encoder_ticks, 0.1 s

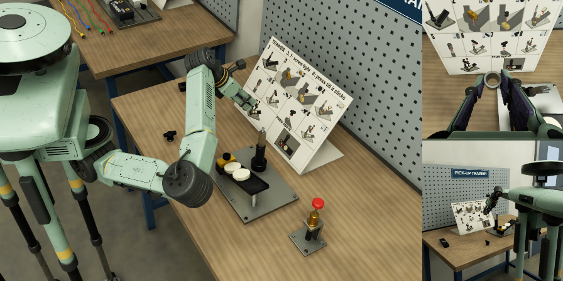R joints 46 105 -59 122 -95 87 60, 694 169 206, 60 23 -77, 35 -94 -1, 31. Torso joints 603. Base. Camera 469 -876 1037, 8 72 -69, 99 -10 1
2568,3248,1378,3434,970,3038,2736,31,603,0,0,2048

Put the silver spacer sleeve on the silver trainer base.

2626,3242,1418,3405,999,3054,2674,22,603,0,0,2048
